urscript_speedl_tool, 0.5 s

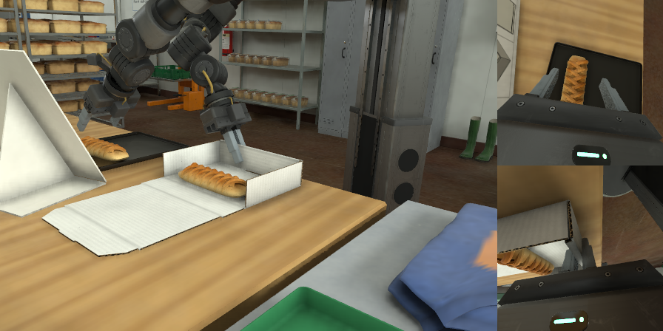R -10 278 951, 37 86 -34, 67 0 75, 9. L -355 223 1027, -53 72 45, 64 0 77, 78. Base. Camera 305, 1 30 95, 100 -3 0

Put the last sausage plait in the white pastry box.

speedl(in_tool([0.000, 0.000, 0.000, 0.00, 0.00, 0.00]), a=5) # right
rq_move(255) # right
speedl(in_tool([-0.062, -0.005, 0.070, 0.02, 0.00, -0.03]), a=5) # left
rq_move(75) # left
set_base([0.000, 0.000, 0.000])
